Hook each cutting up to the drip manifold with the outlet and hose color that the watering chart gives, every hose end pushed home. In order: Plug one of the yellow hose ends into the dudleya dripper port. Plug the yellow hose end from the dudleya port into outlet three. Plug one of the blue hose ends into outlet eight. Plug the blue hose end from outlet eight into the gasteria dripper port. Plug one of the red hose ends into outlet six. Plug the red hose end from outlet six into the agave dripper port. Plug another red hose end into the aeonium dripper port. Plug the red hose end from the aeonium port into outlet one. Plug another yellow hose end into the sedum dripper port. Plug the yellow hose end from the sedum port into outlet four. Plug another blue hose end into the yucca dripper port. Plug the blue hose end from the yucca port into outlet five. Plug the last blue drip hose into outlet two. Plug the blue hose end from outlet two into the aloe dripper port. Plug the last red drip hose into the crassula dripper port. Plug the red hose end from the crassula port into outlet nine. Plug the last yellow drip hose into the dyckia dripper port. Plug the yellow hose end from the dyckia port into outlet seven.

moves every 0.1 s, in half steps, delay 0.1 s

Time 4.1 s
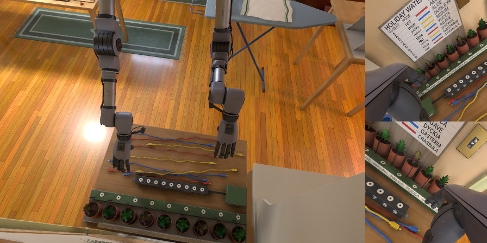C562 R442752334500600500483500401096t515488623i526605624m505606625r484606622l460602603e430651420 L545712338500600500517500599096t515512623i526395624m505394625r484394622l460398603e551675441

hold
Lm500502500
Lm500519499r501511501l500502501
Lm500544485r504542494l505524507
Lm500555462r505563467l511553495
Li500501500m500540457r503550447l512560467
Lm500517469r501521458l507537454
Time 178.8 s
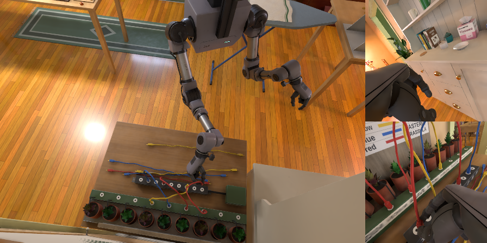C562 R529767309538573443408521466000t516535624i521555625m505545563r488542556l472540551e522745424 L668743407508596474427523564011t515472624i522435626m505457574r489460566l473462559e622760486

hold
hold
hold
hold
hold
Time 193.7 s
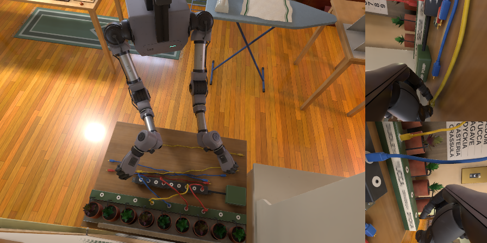C562 R431761319427567489500483401011t515528625i522564626m505544574r489540566l473538559e450748425 L578783329573567487502517598000t512464623i521446625m505457568r489460560l473462554e531743437

L504462500500504513500m500500497r500499497l500499498
R501500498 L508460502501508523500
L511468501500510534500
L512472502499512540500t508479492m500499498r500499499l500499498
L511474501500512543500
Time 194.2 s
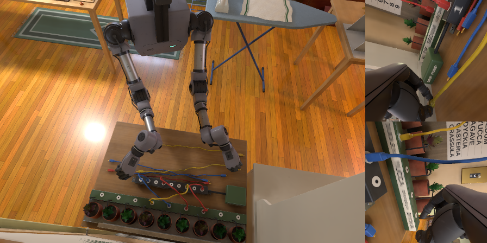C562 R431761319427567489500483401011t515528625i522564626m505544574r489540566l473538559e450748425 L580775329557580482504518598000t512464623i521446625m505457565r488459557l473461552e531744438

L509478500500512538500
L507484499501510528500
L504490500501506516500
hold
hold
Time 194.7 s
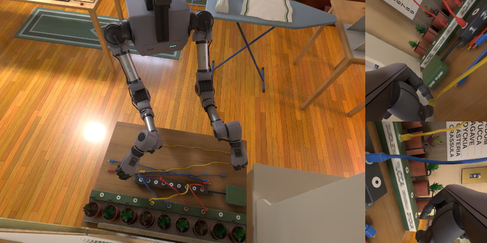C562 R431761319427567489500483401011t515528625i522564626m505544574r489540566l473538559e450748425 L581771329534592479508520598000t513465624i521446625m505456563r488458557l472460551e539742437

hold
hold
L498500499
L492500494t508479491r500499499l500499500 B499502501
L484500487 B497504504
L477500479500502500500 B495506507
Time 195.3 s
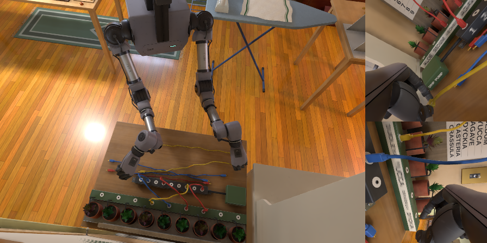C562 R432760319427567488500483401011t515528625i522564626m505544574r489540566l473538559e451748425 L580772329534592479507520598000t513464623i521445625m505456563r488457556l472460551e539742437

L469500473500504500500 B494508509
L459500465500506500500 B493510511
L455500461500506500500 B491511512
L455498461500506500500 B491511513
L454500463 B491511512
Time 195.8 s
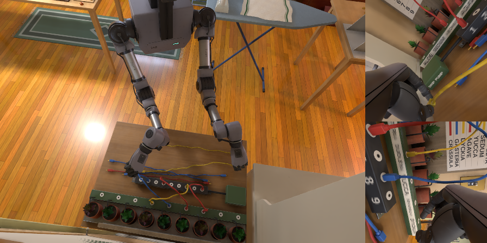C562 R442761322427567486504483402011t515528625i522564626m505544574r489540566l473538559e456748428 L581772328534592479508519598000t514465623i521445625m505456563r488457556l472459551e541737437

L457500466499504502500 B492510511
L460498468497504501500 B493509510
L470500475498504499500 B494507508
L480500483t508479492i498522489 B496505506
L489500490
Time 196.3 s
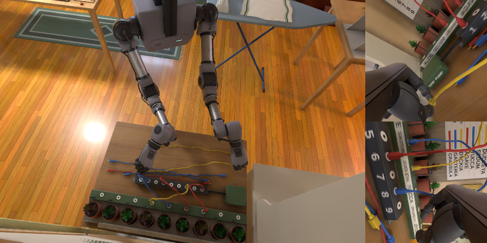C562 R453761326428567483507483402011t515528625i522564626m505544574r489540566l473538559e463748433 L581771329534592478508520598000t514465623i521445625m505456563r488457556l472459551e543729439

hold
hold
hold
hold
hold
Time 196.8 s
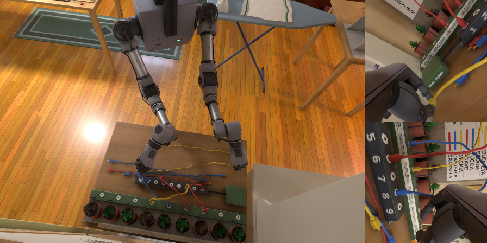C562 R453761326428567483508483402011t515528625i522564626m505544574r489540566l473538559e463748433 L581772329534592478508520598000t516465624i521445625m505456563r488457556l472459551e543729439

hold
R504518500
R506536501
R510552503
R511560501
R508552502
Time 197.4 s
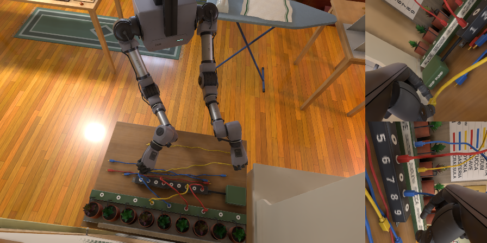C562 R454769326428567483507483402011t515528625i522564626m505544574r489540566l473538559e462749434 L581772329534592478507520598000t516465624i521445625m505456563r488457556l472459551e543729439

R506536501
R503518499 Lt504478492
R501506498
hold
hold
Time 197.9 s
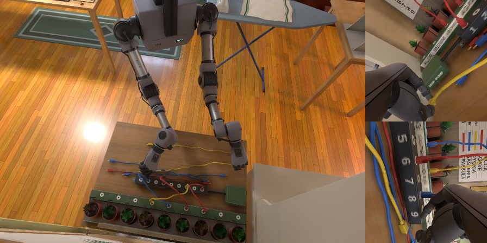C562 R455775326428567483507483402011t515528625i522564626m505544574r489540566l473538559e462749435 L581772329534592478507520598000t515465624i521445625m505456563r488457556l472459551e543729439

R502504505498494499500
R503510508498488499500
R503516511500486500500
R503518508500488500500
R502522505500492500500
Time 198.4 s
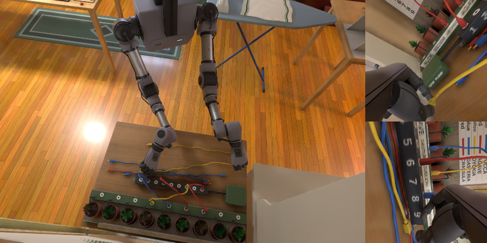C562 R456777328429567478514482403011t515528625i522564626m505544574r489540566l473538559e461751438 L581772329534592478507520598000t514465624i521445625m505456563r488457556l472459551e543729439

R501526503500494500500
R501526503
R500520500
R500510500
hold
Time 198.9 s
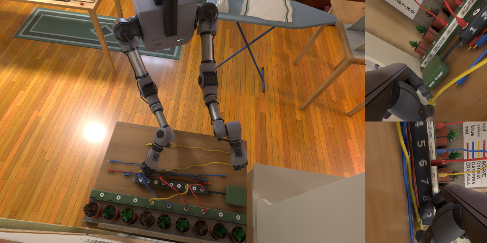C562 R456784328430567474519482403011t515528625i522564626m505544574r489540566l473538559e459753440 L581772329534592478507520598000t514465624i521445625m505456563r488457556l472459551e543729439

hold
hold
R500502500t500504500i500496500
R498504499t500506500i500495500
Rt500506500i500494500
R499504502t499506500i499493500
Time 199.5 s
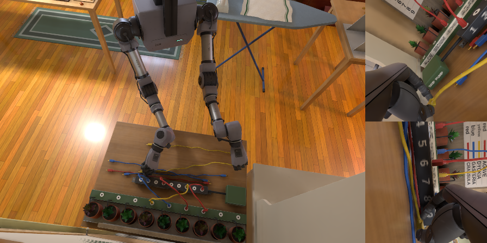C562 R456784328431567474519482403007t515531625i522563626m505544574r489540566l473538559e459753440 L581772329534592478507520598000t514465624i521445625m505456563r488457556l472459551e543729439

R498504504t499505500i499493500
Rt500501500i499493499
R498500504t501509497i499488496
R499496502t502518494i498480492m500500497r500500497l500500498
Rt504526490i498474488
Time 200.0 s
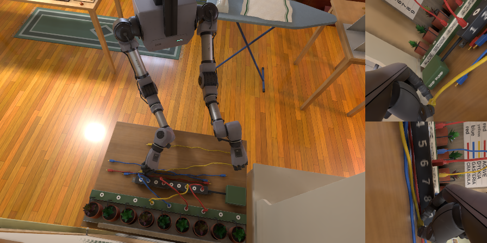C562 R456783328431567474519482403000t514536625i521557626m505544574r489540566l473538559e459753440 L581772329534592478508520598000t514465624i521445625m505456563r488457556l472459551e543729439

Ri498475488m500500497r500500497l500500497
Rm500500497r500500497 Lt506478491
R498500499t507524490m500500497l500500498
Rm500500497r500500497l500500498
hold
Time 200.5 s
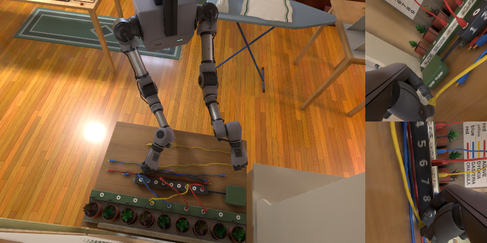C562 R456783328431567474518482403000t510538624i521556626m505544569r489541561l473538555e459753440 L581772329534592478507520598000t515465624i521445625m505456563r488457556l472459551e543729439

Rt508523491m500500497r500501497l500501498
R498500499
hold
Rm500501497r500501498l500501498
hold
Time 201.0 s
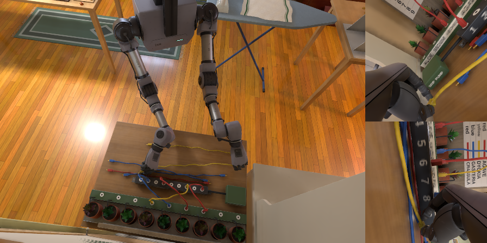C562 R456783328431567474518482403000t509539624i521556626m505544565r488541557l473539553e459753440 L581772329534592478507520598000t515465624i521445625m505456563r488457556l472459551e543729439

hold
hold
hold
hold
R497480496501500498500 L501478503499498502500
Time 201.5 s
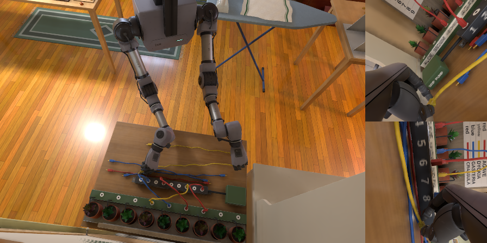C562 R456783328431567474518482403000t509539624i521556626m505545563r488542556l472539551e459753440 L581772329534592478507520598000t515465624i521445625m505456563r488457556l472459551e543729439

R499460493502500496500 L503460508500496504500
R509452496507500486500 L508458520498488512500
R522458505513498475500 L516468535495480522500
R532464512517496468500 L521480547492474528500
R537470519521496464500 L522484552493470530500
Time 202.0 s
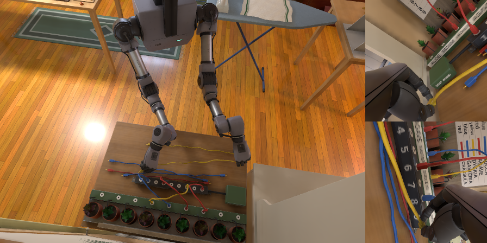C562 R459774328440577478518486403000t509539624i521555626m505545563r488542556l472539551e463751439 L583763334525594479494523597000t515465624i521445625m505456563r488457556l472459551e543735444

R549466528524496454500 L527482566491462538500
R561460534529496445500 L532478577489454548500
R568460542533496441500 L534480587487450552500
R574458548535494437500 L536480591488448554500
R573460551533494436500 L534480590488450553500
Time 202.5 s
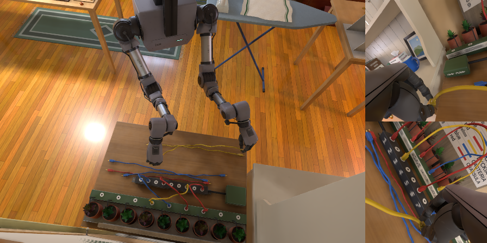C562 R474767337478597496519500402000t508539624i521555626m505545563r488542556l472539551e466748435 L588759351499596473454523586000t515465624i521445625m505456563r488457556l472459551e545744454

R573462554533494436500 L534480590488450553500
R574464557535494437500 L534480592488450553500
R574466557535494437500 L534482592488450553500
R565472552531496444500 L529484583489454548500
R556478545527496453500 L523486568490462540500
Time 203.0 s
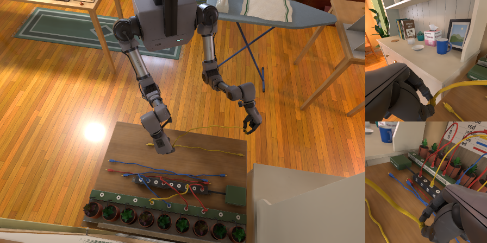C562 R498755354537589528531517406000t508539623i521555626m505545563r488542556l472539551e462748433 L597752377469582452413496549000t515465624i521445625m505456563r488457556l472459551e557756475

R545484535521498464500 L518490552492470532500
R534488526516498474500 L515494537495480522500
R518492514508500484500 L510498521498490512500
R505498503
L498500499
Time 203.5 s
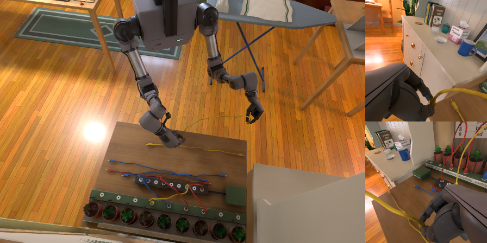C562 R508751362556572540538521410000t508539623i521555626m505545563r488542556l472539551e460750435 L600750387463572441408479532000t515465624i521445625m505456563r488457556l472459551e564757484

hold
hold
L502500501
R502502501
hold
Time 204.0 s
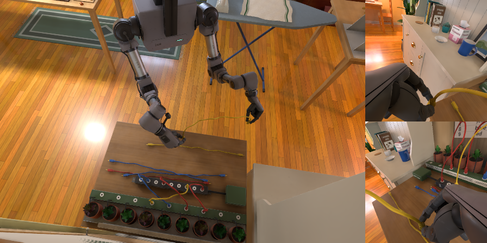C562 R508751362556572540538521410000t508539623i521555626m505545563r488542556l472539551e460750435 L600750387463572442408479532000t515465624i521445625m505456563r488457556l472459551e564757484

hold
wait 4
Rt511523491r500501500l500501499
B503501497
B512506486
B525512472
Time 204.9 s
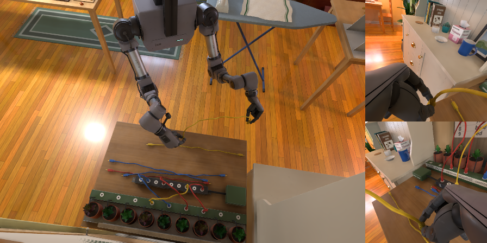C562 R508752362556572540537521410000t508539623i521555626m505545563r488543556l472540551e460750435 L600750387463572442408479532000t515465624i521445625m505456563r488457556l472459551e564757484

B538517458
B548521448
B555524440
B557525437
B556524439
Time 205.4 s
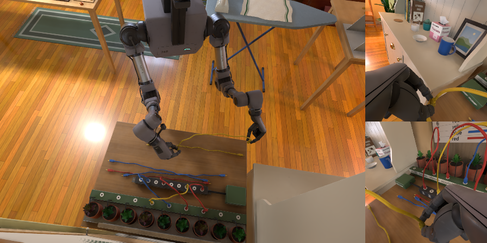C562 R500751342562572530523521405000t508539623i521555626m505545563r488543556l472540550e465750423 L595750353455572448414479546000t515465624i521445625m505456563r488457556l472459551e574757454

B550521445
B542518453
B530513466
B517508481
R499502506502500501500
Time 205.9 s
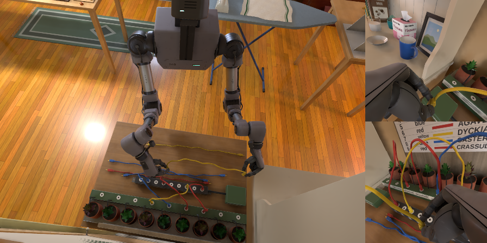C562 R487751321567572518505520402000t508539623i521555626m505545563r488543556l472540550e467750407 L582750313446573458424479561000t515465624i521445625m505456563r488457556l472459551e581757417

hold
hold
hold
hold
hold
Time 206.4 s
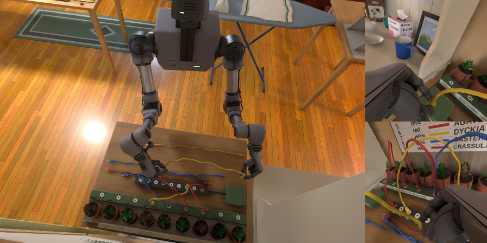C562 R485751320567572518504521402000t508539623i521555626m505545563r488543556l472540550e467750406 L581750312445572458425479562000t515465624i521445625m505456563r488457556l472459551e581757415

hold
hold
hold
hold
hold
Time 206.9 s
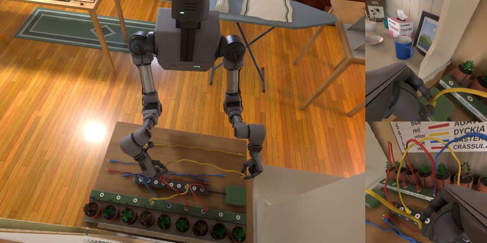C562 R486751320567572518503521402000t508539623i521555626m505545563r488543556l472540550e467750406 L581750312445572458425479562000t515465624i521445625m505456563r488457556l472459551e581757415

hold
L489504483
L475510465
L461514444
L454516429
L449520420
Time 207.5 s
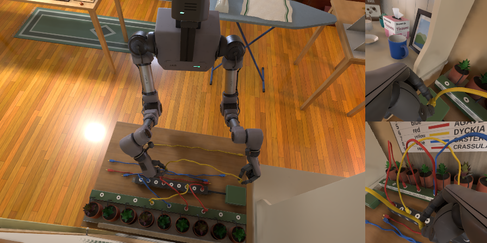C562 R486751320567572518503521402000t508539623i521555626m505545563r488543556l472540550e467750406 L575752303445572459425479562000t515465624i521445625m505456563r488457556l472459551e571755407

L445522415
L446528418
L452530428
L463530445
L471528456
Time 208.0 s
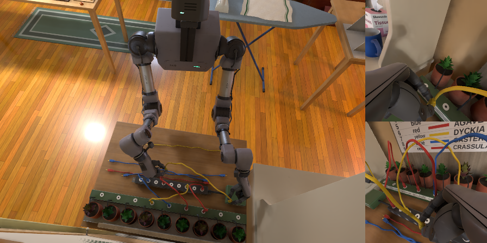C562 R485751320566573518503521402000t508539623i521555626m505545563r488543556l472540550e467750406 L563758284445573459425478563000t515465624i521445625m505456563r488457556l472459551e560748396

L481522472
L491512486
Rt512523491
hold
L500500500
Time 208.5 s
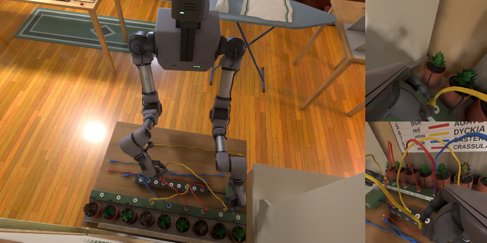C562 R486751320567572518503521402000t509539624i521555626m505545563r488543556l472540550e467750406 L558763277445573458425479562000t515465624i521445625m505456563r488457556l472459551e557744392

hold
hold
hold
hold
L491504491497498501500
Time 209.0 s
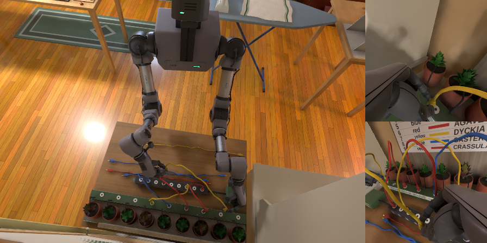C562 R486751320567572518503521402000t509538624i521555626m505545563r488543556l472540550e467750406 L558763277445572458425479562000t515465624i521445625m505456563r488457556l472459551e557744392

L484508483495498502500
L481512481493498501500
L487510486
L495510493
L499508497
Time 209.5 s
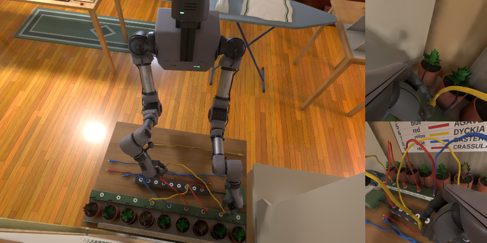C562 R486751320567572518503521402000t509538624i521555626m505545563r488543556l472540550e467750406 L555765274445570455424481562000t515465624i521445625m505456563r488457556l472459551e555743391

L502510501
L500512500
L500512500
L500512500
hold
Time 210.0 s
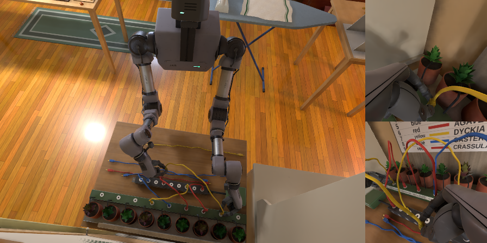C562 R486751320567572518503521402000t509538624i521555626m505545563r488543556l472540550e467750406 L555768273445570455424481562000t515465624i521445625m505456563r488457556l472459551e555743391

hold
hold
hold
L499504502500500500500
hold
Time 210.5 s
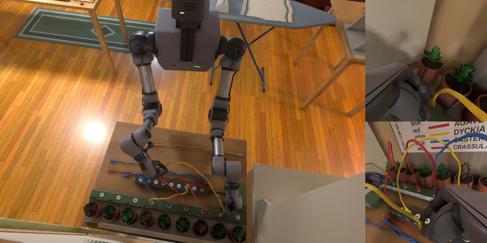C562 R486751320567572518503521402000t509538624i521555626m505545563r488543556l472540550e467750406 L555769273445570454424481562000t515465624i521445625m505456563r488457556l472459551e555743392

hold
L499502502
hold
Lt507478491
Rt509524491
hold
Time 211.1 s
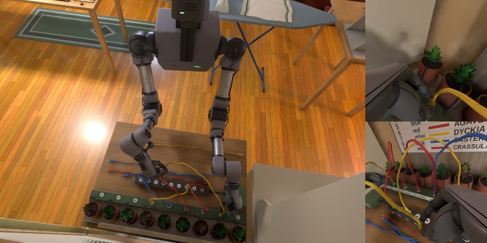C562 R486751320567572518503521402000t509538624i521555626m505545563r488543556l472540550e467750406 L555769273445570454424481562000t515465624i521445625m505456563r488457556l472459551e555743392

hold
hold
hold
hold
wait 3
L499508502
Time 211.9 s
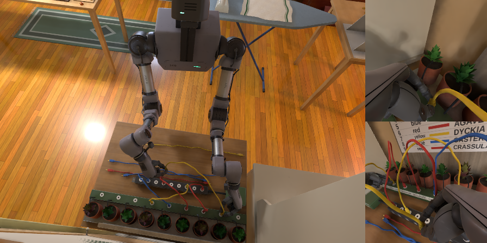C562 R486751320567572518503521402000t509539624i521555626m505545563r488543556l472540550e467750406 L555769273445570454424481562000t515465624i521445625m505456563r488457556l472459551e555743392

L498514504
L498516504
L498516504
L495516504
L495516506
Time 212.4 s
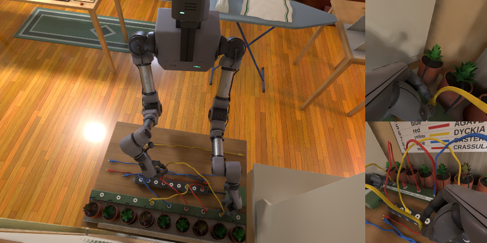C562 R486751320567572518503521402000t509539624i521555626m505545563r488543556l472540550e467750406 L555770273445570454424482562000t516465624i521445625m505456563r488457556l472459551e555744392

L495518506
hold
L496518507
L497518505
Lt504478492i498521490
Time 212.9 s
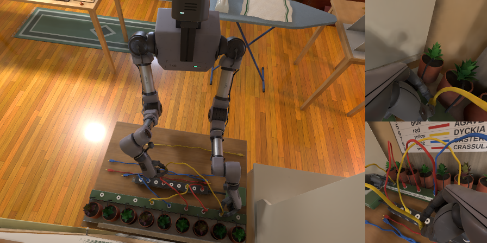C562 R486751320567572518503521402000t509539624i521555626m505545563r488543556l472540550e467750406 L555771273445570454424482562000t516465624i521445625m505456563r488457556l472459551e555744392

L495516504
L497518505
L497520505
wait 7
R496500503500502500500 L496516507t502488496i499510496
R493500501500504500500 L496512507t500499500i500501500
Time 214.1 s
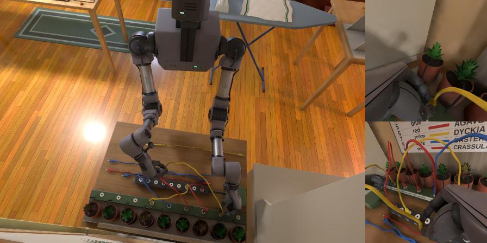C562 R486751320567572518503521402000t509539624i521555626m505545563r488543556l472540550e467750406 L555771273445570454424482562000t516466624i521446625m505456563r488457556l472459551e555744393

R491502500500506500500 Lt500501500i500499500
R491502500500506500500 L499508506
R491502500500506500500 L508492515t500502500i500501499
R489500499500508500500 L520476531
R488500498500510500500 L533460549t500505500i500499499m500500501
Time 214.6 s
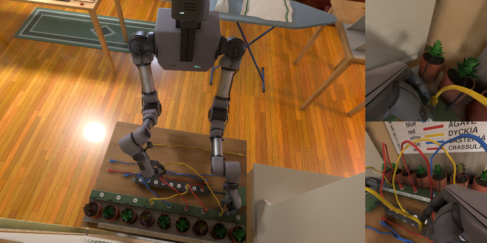C562 R483751319568572514498521402000t509539624i521555626m505545563r488543556l472540550e466751407 L556771276445570455424481562004t516467624i521441626m505456563r488457556l472459551e556746395

R488500498500510500500 L545450561t500505500i501493500m500501505r500502505l500502504
R486500497500510500500t511524490 L553446575t499503500m500502507r500501505l500501504
R486500497500512500500 L560450588m500501507r500501505l500501504
R486502497500512500500t508523491 L563460596501504498500m500500506r500501505l500501504
R488502496500510500500 L562466598502506492500m500499504r500501505l500501504
